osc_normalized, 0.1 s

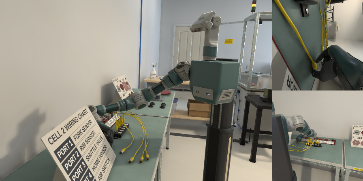R 556 -227 16, 38 60 -71, -84 54 0, 13, tips 15 27 124, 16 67 126, 6 44 74, -10 40 66, -21 39 60. Base. Camera 1014 788 535, -53 -83 -18, -85 53 3

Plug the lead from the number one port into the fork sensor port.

[0.001, 0.000, -0.017, 0.000, 0.000, 0.000, 0.73, 0.000, 0.000, 0.000, 0.000, 0.000, 0.000, 0.000, 0.000, 0.000, 0.000, 0.000, 0.000, 0.000, 0.000, 0.000, 0.000, 0.000, 0.000]
